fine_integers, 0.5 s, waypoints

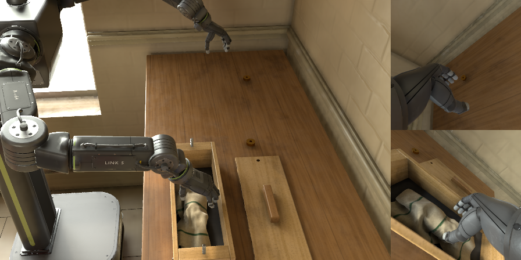R 532 -472 86, -10 10 -99, 100 2 -10, 56, tips 12 5 104, 18 73 105, 3 73 105, -11 74 103, -23 75 92. L 662 181 163, 0 1 -100, -99 -17 0, 57, tips 13 -4 104, 18 -74 105, 3 -74 105, -11 -75 102, -24 -76 91. Base. Camera 474 -1210 893, 6 78 -62, 100 -8 0
53239,-47218,8597,-21084,-21315,-54,5571,1223,498,10429,1787,7344,10522,320,7314,10516,-1056,7388,10251,-2304,7536,9160,66185,18057,16344,-23952,20226,26,5741,1275,-433,10408,1792,-7448,10511,329,-7422,10515,-1090,-7480,10248,-2352,-7645,9114,0,0,0

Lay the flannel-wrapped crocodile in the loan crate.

54500,-46910,15286,-22053,-21777,757,5564,1221,460,10410,1780,7372,10492,320,7377,10511,-1052,7406,10251,-2298,7538,9178,66191,18061,16335,-23957,20231,17,5792,1279,-426,10407,1799,-7465,10468,333,-7426,10511,-1094,-7484,10245,-2331,-7562,9198,-4,-13,-5
